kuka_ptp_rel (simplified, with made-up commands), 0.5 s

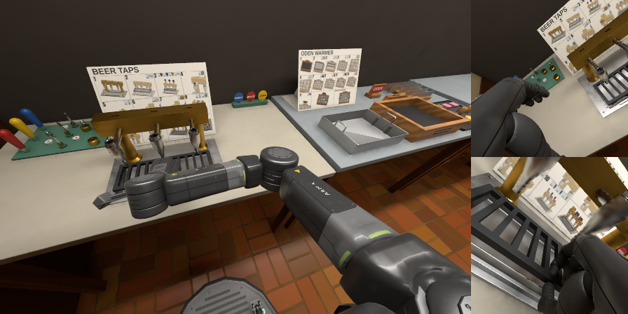R joints 81 3 -86 101 19 -103 86, 509 79 32, 26 -9 -96, 96 -1 26, 1, tips 17 34 106, 19 55 109, 7 45 63, -10 43 56, -22 41 51. L joints 126 65 -57 110 94 -114 45, 391 321 378, 0 0 -100, -100 0 0, 96, tips 15 12 123, 21 -106 124, 4 -106 125, -13 -107 122, -28 -104 102. Torso joints 180. Base. Head -17 38. Camera 159 -23 481, 64 -24 -73, -29 -95 5

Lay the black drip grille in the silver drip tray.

R: PTP_REL {A1 -0.39, A2 -0.10, A3 1.10, A4 -1.17, A5 1.77, A6 0.47, A7 -0.90}
R: GRIP(0.0)
